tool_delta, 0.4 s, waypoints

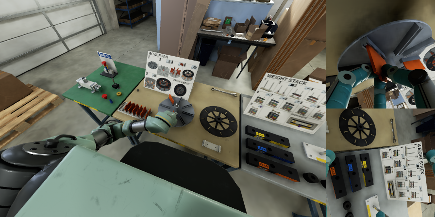R 547 233 136, -4 74 67, 85 -33 42, 142, tips 0 -82 147, 71 41 147, -71 41 147. L 52 573 369, 24 76 60, -92 -3 40, 0, tips 0 10 146, 5 -5 145, -5 -4 145. Base. Head 19 52. Camera 677, 0 79 61, 100 0 0

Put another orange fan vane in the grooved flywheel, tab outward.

R500500500i500500500m500500500 L504499511500509500521t500478487i476516479m525515479 B500500500
